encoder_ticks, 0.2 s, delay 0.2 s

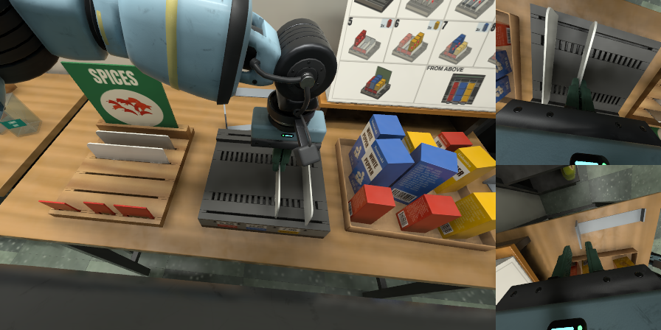R joints 132 71 -99 73 93 -94 93, 511 -577 952, 0 0 -100, -100 2 0, 26. L joints 137 6 -105 95 -72 76 84, 445 -36 932, -1 0 -100, 1 100 0, 2. Torso joints 381. Base. Camera 196 6 1273, 58 5 -81, 8 -100 0
3544,2853,921,2876,3106,977,3103,26,3602,2120,852,3130,1224,2915,2998,2,381,0,0,2048

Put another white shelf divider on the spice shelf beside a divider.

3544,2853,921,2875,3106,977,3103,26,3599,2118,850,3134,1219,2910,3002,0,381,0,0,2048
